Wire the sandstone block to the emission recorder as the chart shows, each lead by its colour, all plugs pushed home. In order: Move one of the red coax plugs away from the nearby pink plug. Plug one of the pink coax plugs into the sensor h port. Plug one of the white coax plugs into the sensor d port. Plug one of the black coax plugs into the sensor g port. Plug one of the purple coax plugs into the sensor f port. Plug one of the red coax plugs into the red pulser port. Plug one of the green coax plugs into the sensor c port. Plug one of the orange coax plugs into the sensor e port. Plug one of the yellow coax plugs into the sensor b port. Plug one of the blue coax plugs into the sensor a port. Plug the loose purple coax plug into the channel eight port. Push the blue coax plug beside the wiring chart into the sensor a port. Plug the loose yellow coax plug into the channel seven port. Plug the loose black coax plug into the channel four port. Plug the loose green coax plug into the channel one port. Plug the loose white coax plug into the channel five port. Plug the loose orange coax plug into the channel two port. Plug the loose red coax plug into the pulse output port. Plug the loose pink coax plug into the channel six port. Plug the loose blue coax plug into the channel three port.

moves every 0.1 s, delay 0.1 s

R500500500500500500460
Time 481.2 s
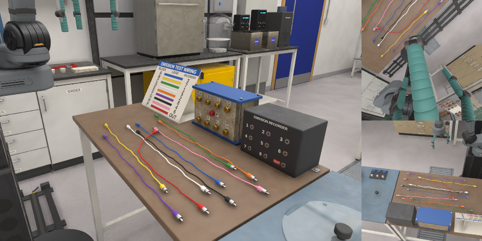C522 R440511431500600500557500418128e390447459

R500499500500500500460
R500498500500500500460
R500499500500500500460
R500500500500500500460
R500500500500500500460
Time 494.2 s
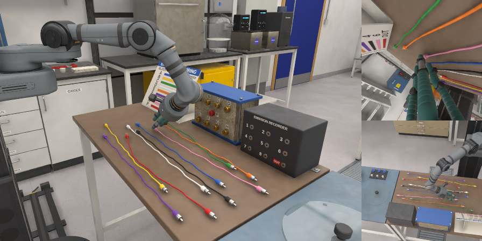C522 R474612513454564561539577449028e472518472

R499512502
R500509500
R499506500500500500472
R500504500
hold
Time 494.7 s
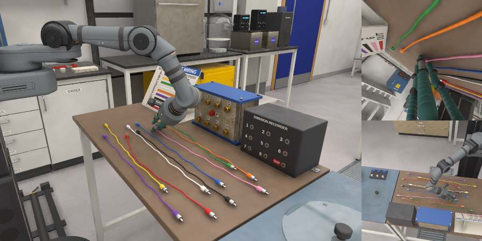C522 R474616513454564561539577449023e472522473

R501503501
R501502501
hold
hold
hold
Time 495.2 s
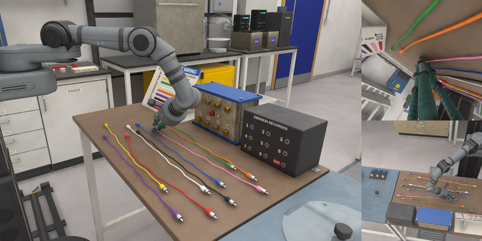C522 R474616513454564561539577449017e472522473

hold
hold
hold
R503497500
R506491498499501499500
R510483495500505500500
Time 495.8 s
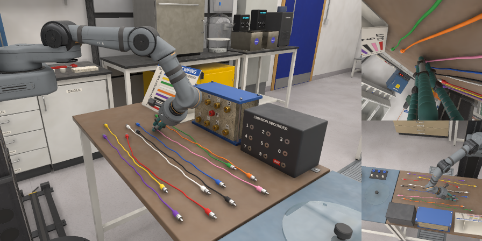C522 R476614513455565562539576448016e472520473

R515478491500510500500
R521478485500517500500
R525480483501523500500
R527485482501526500500
R528489482500526500500
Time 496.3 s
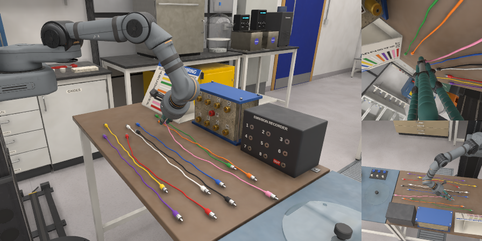C522 R488604505481565574516576438016e469509462

R530492482500526500500
R531494482500526500500
R531495482500527500500
R531495482500527500500
R531496482500527499500
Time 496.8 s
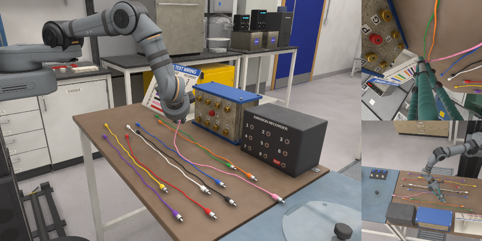C522 R505600495519564574485577438016e464503454

R531497482500526499500
R530498483500526500500
R530500484500526500500
R530501483499527500500
R530502482499526500500
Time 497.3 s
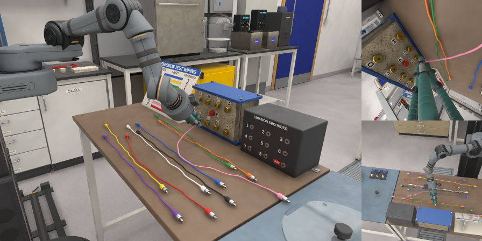C522 R521600486552564557457577453016e459501456

R531505483499523500500
R530508486499518499500
R525512491499511499500
R518514496
R510513499500501500500
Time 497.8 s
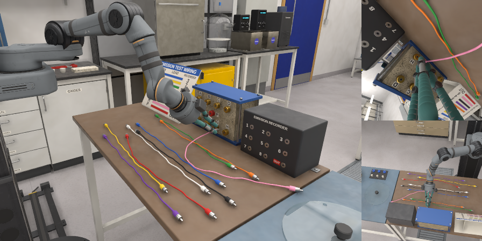C522 R534606480563564544448577463016e461506461

R505509501
hold
R500501501
hold
hold
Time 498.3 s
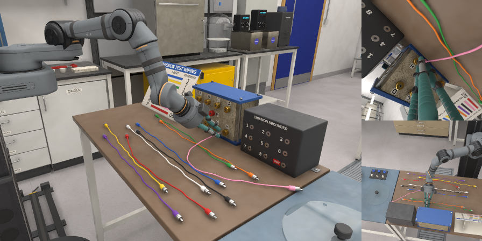C522 R535607480563564544448577463016e462509461

hold
hold
hold
hold
hold
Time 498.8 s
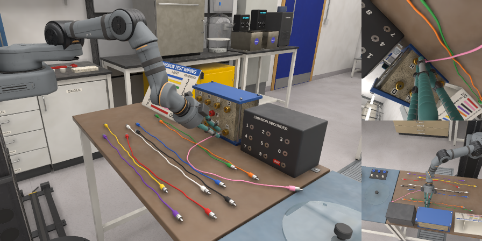C522 R535607480563564544448577463016e462509461

R503500502
R507501503
R508501504
R507500504
R507500505
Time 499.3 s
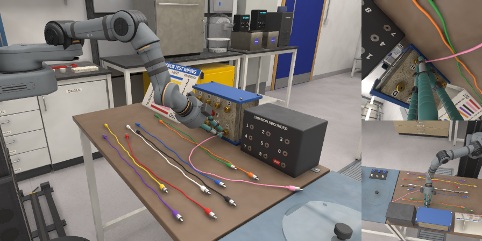C522 R538608482563564544447577463016e463510463

R509499505
R511500507
R513500508
hold
hold
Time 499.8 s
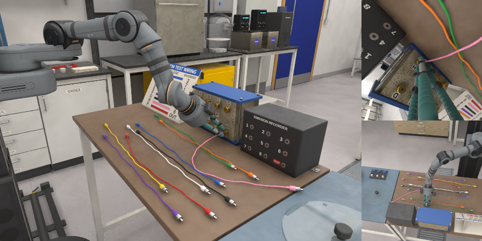C522 R539608483562565544447576462016e464510464

R505499502
R501499499
R500499498
hold
hold
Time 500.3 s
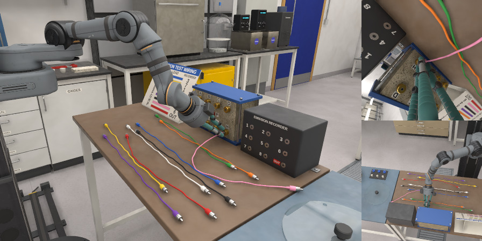C522 R539608483563564544448577463016e463511463

hold
hold
hold
hold
hold
hold
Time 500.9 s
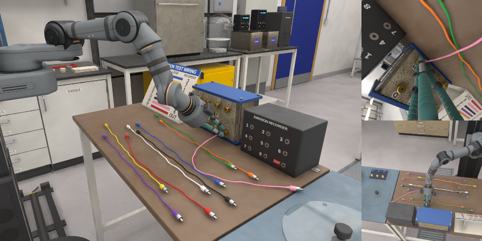C522 R539608483563564544448577463016e464511463

hold
hold
hold
hold
hold
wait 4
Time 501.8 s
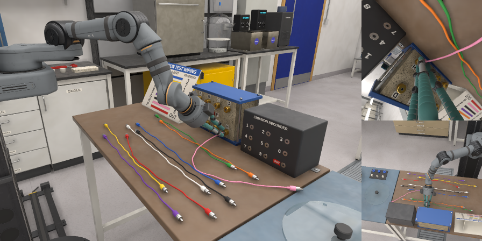C522 R539608483563564544448577463016e464511463

hold
hold
hold
hold
hold
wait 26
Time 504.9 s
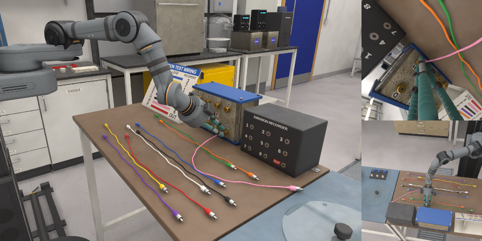C522 R539608483563564544448577463016e464511463

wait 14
R500498499500501500515
R499497498500501500512
R495494497
R490492497500499500500
R478488500500495500500
R464485502500491500500
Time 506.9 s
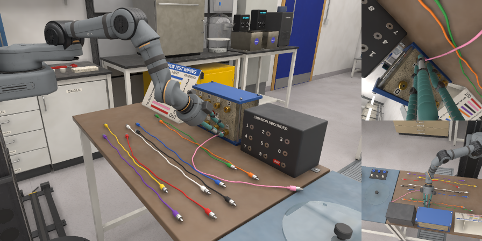C522 R536605482562564544448577462028e461506462

R455487507500484500500
R451492513500477500500
R451497517501474501500
R451499519501473501500
R450501520501473501500
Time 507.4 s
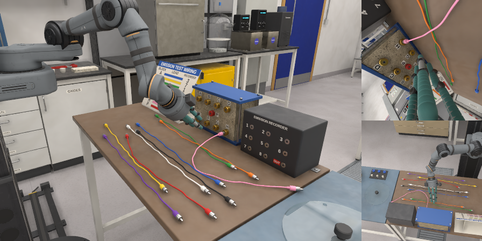C522 R512600487544564562464576447029e457499454

R450502520501473501500
R450503520500472501500
R450503520500472501500
R451504520501473501500
R450504520501473501500
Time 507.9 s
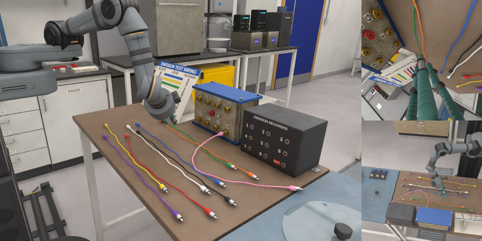C522 R486601497510565576493576436029e459499454

R450505519500473501500
R451506518500473500500
R451508519500472500500
R453510519500473501500
R460511517499476501500
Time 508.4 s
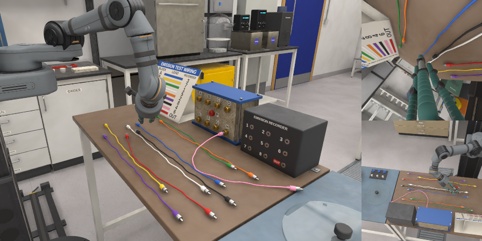C522 R459604507473565572524576440028e463500463

R471511514499481501500
R482510510500488500500
R491508506500495500500
R496504502
hold
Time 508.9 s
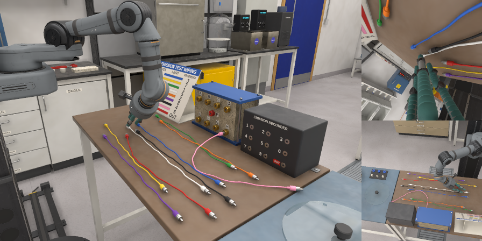C522 R448609512457565563537576447028e466504470

hold
hold
R499501503
R496502506
R493502510
R491503513
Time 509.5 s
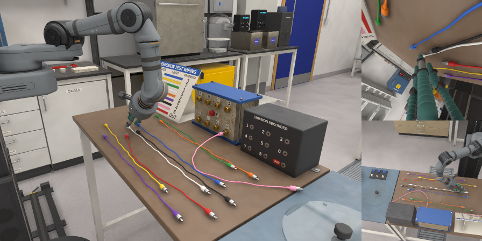C522 R447609514457565563537576447028e465504472

R490506515501500501500
R491509514
R494512509
R497513503
R500510500
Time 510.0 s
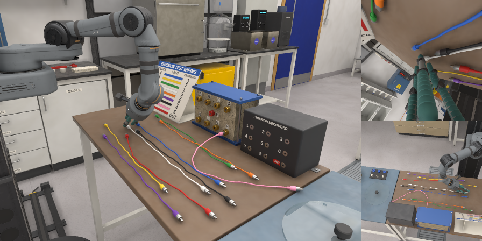C522 R442614520456564563536577447028e466509476

R501506499500500499472
R501504499
R501505499
hold
hold
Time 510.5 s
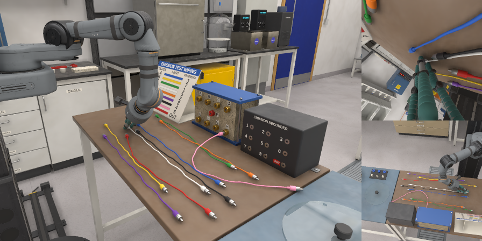C522 R442616520456564564536577448018e466511475

hold
hold
hold
hold
hold
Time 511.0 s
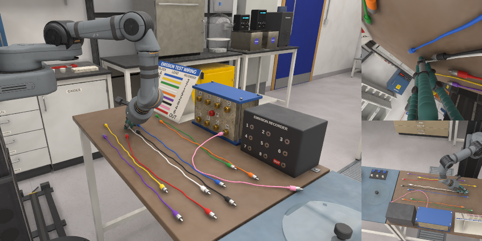C522 R442616520456564564536577447016e466511475

R504495500
R508486498500502500500
R515470494500508500500
R523458488500514500500
R531455483500520500500
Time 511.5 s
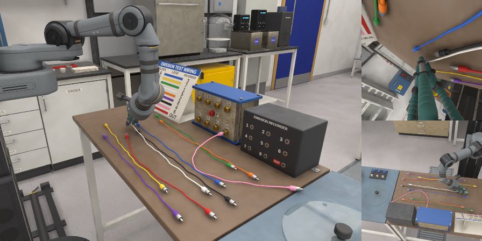C522 R447607518462565566532576444016e463499472

R539457480501525501500
R545462478501527501500
R548466477501528500500
R550471477501528500500
R552475477501528500500
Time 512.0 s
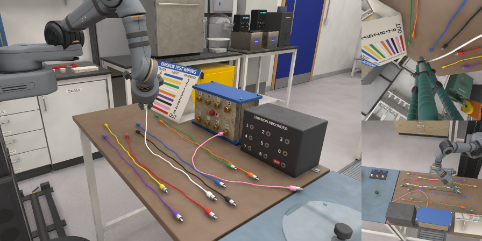C522 R470586507496565576503576435016e453483461

R553479476501527500500
R554482475501527499500
R555486475500528499500
R556490474500528499500
R556493475499528499500
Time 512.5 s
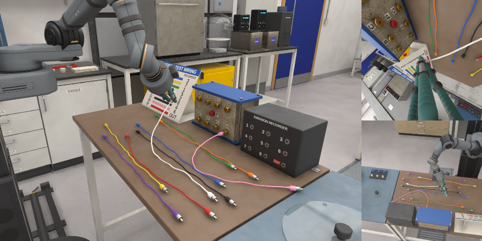C522 R501576493536564568469577444016e449478460

R556497475499528499500
R555502475499527500500
R553507477499524500500
R546513483499517499500
R536517489499510499500
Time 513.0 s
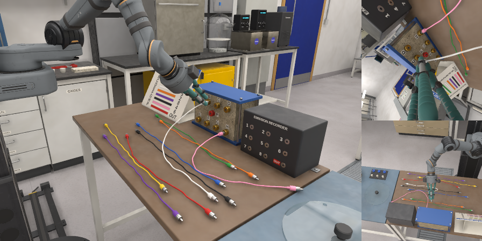C522 R527577482560564548449576461016e453484464

R522516496499505499500
R511513500
R504508502
hold
hold
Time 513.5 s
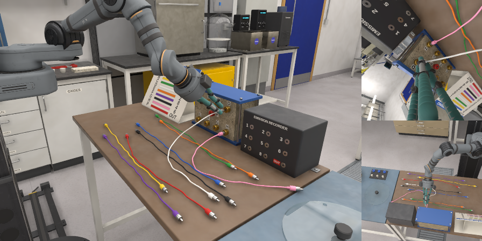C522 R536584480563564543447577464016e456490465

hold
hold
hold
hold
hold
hold
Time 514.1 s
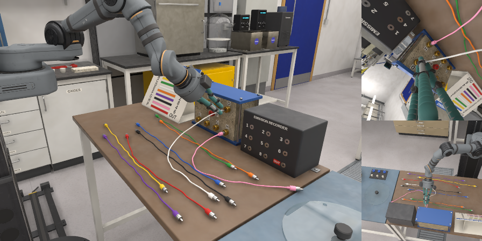C522 R536584480563564543447577463016e456490465

R501499502501500500500
R502499504
R505499505
R507500506
R508500506
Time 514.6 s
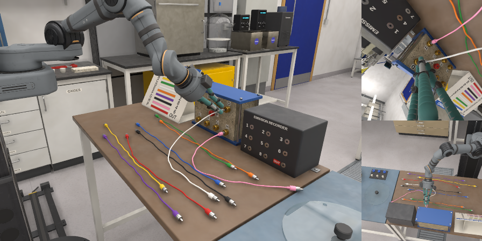C522 R537583482563564544447577464016e457490466

R508500506
R510500508
R512500509
R511500508
R508500506
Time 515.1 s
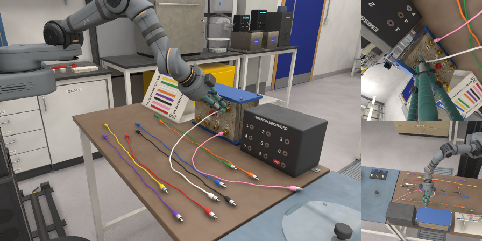C522 R540583483562565543446576463016e459491467

R503500503e501498498
R499499500e499497496
R498499500
R498499500
hold
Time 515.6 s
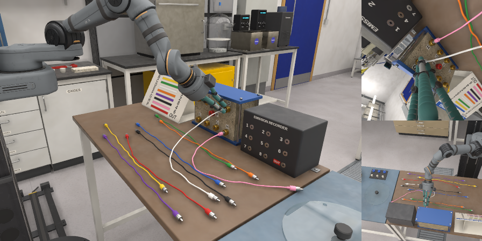C522 R539583483563564543447577464016e459490466

hold
hold
hold
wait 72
R498499499500500500515
R496498499500500500512
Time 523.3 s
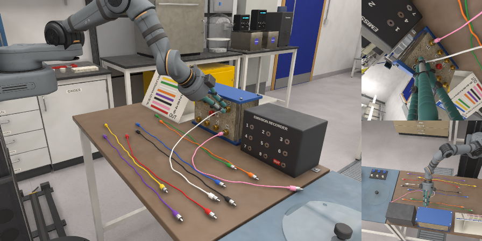C522 R539583483563564543447577464016e458490466

R493495498
R489491497500499500500
R479487497500496500500
R468484497500492500500
R459486501500484501500
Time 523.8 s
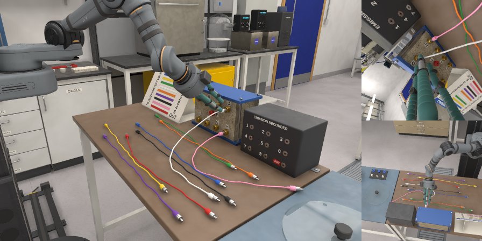C522 R532579482562564545449577462028e453483464

R455490505501477501500
R453496510501474501500
R452503512501473501500
R453509513501472500500
R454514513501472500500
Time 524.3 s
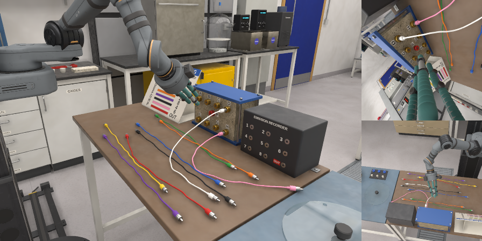C522 R508576486538564566468577444028e451481454

R456518512501472501500
R457521511500472501500
R459524510500473501500
R461526510500473501500
R462529509500473500500
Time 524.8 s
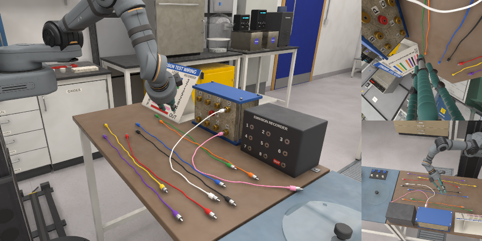C522 R483588492498564577502577436028e458490451

R463531509500473500500
R464531510500473500500
R466530511499474500500
R472527510499478500500
R478523508499482500500
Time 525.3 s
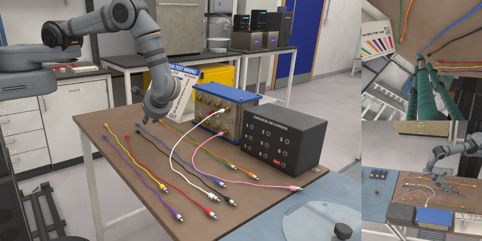C522 R466603497465564569529577443029e467505457

R486516505500489500500
R493509503500495500500
R497504501
hold
R500500501
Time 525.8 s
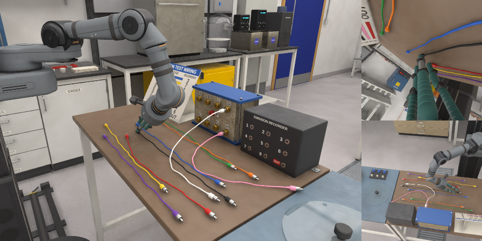C522 R460609499456564563537577448028e468509461

hold
hold
hold
R498500503
R495501507
R491503513499501500500
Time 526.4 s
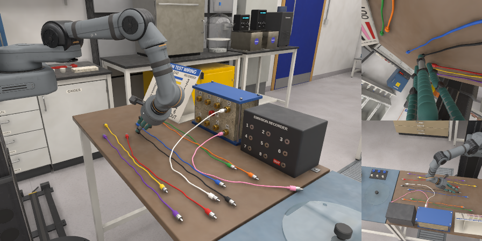C522 R460609500456564563537577448028e468508462

R489505517
R492509513
R496513507
R499512502
R500507501500500500472
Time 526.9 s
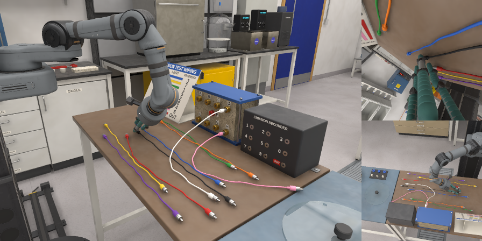C522 R456614506456564563536577447028e469511465

R500504500
R500502500
hold
hold
hold
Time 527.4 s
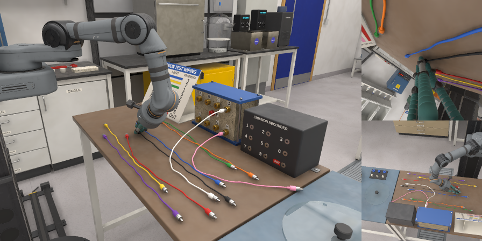C522 R456615506456564563536577447017e469512465

hold
hold
hold
hold
hold
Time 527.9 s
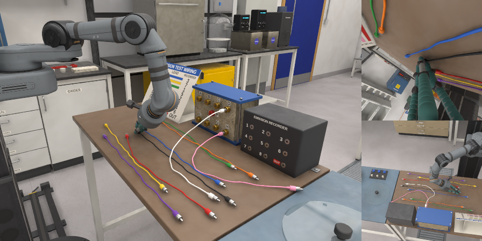C522 R456615506456564563536577447015e469512465

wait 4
R502494500
R505486499500501500500
R510475497500505500500
R515466496500511500500
R521462494500518500500
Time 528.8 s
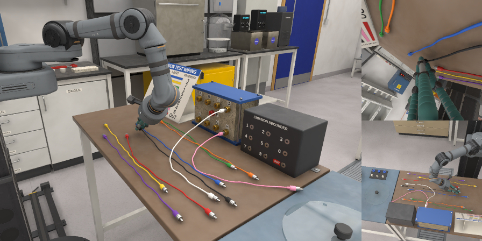C522 R459608505460565565534576445015e467503463

R525463493501523501500
R530465492502525501500
R534468491501525500500
R537471490501525500500
R539475491501525500500
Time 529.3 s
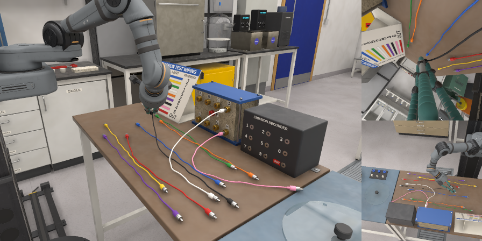C522 R477587501495565576504576435015e457487457

R542480490501525500500
R544485489500525500500
R546492488500526499500
R546500489500526499500
R546507489500526499500
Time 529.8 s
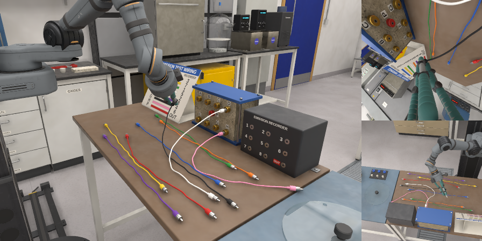C522 R498581496526564572477577440015e453482457

R545514490499526500500
R542522492499526500500
R538529494499525499500
R531535496499524499500
R523540497498521500500
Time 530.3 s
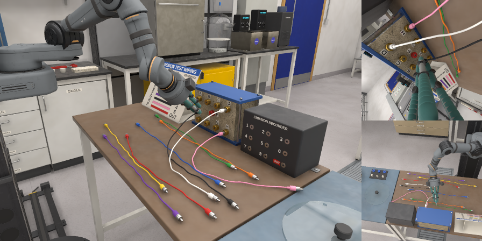C522 R522593491558563552452577459015e457493465

R516538499498514500500
R510531501498507500500
R505522501
R501514501
R500507501
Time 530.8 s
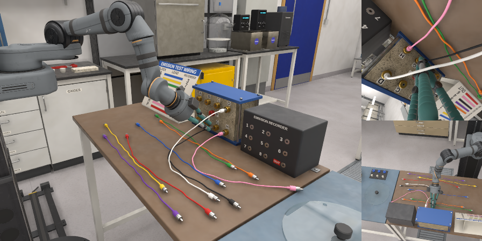C522 R527607491564564542446577465015e459505470

hold
R500501500500500500500
hold
hold
R499500500
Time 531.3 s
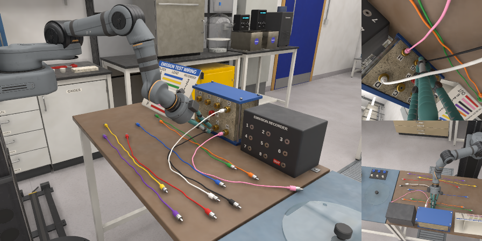C522 R527608492564564542446577464015e460506470

hold
hold
hold
hold
hold
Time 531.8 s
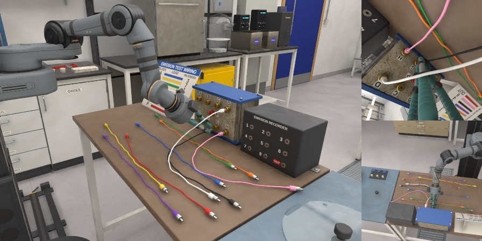C522 R527608492564564542446577464015e459506470

hold
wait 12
R502499503
R504497505
R506498507
R508499507
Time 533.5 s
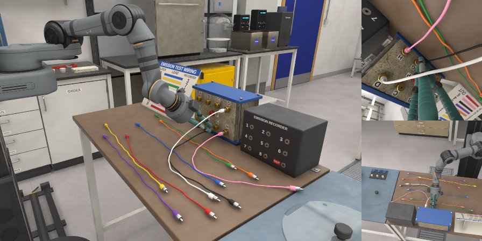C522 R528607493564564542446576464015e460505471

R508500506
R509499506500500500500
R511499508
R513499510
R511500508
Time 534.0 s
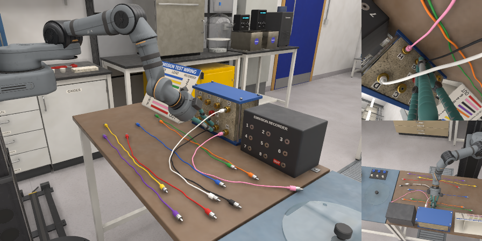C522 R531607495563566542445575464015e461505474

hold
R505500504
R501499501
R500499500
hold
